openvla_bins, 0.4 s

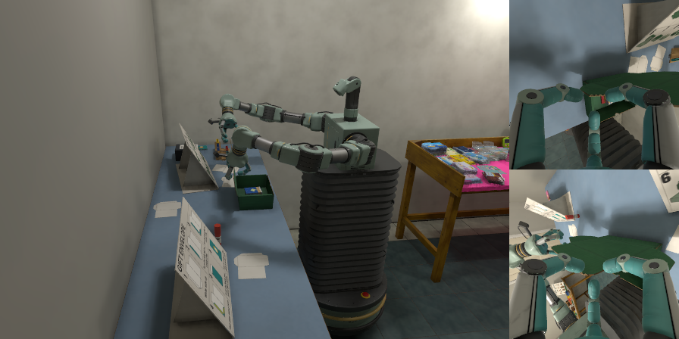R -132 -150 1896, 6 89 -45, 52 35 78, 30, tips 0 -24 132, 20 11 132, -20 11 131. L -94 19 1666, -20 63 75, -51 -72 47, 36, tips 0 26 133, 22 -13 133, -22 -13 133. Base. Camera 896, 0 -92 -40

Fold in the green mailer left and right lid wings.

132 139 120 128 128 128 17 128 138 128 119 123 128 137 122 128 128 128 128 128 128 128 64 128 128 128 128 128 128 128 128 128 128 128 128
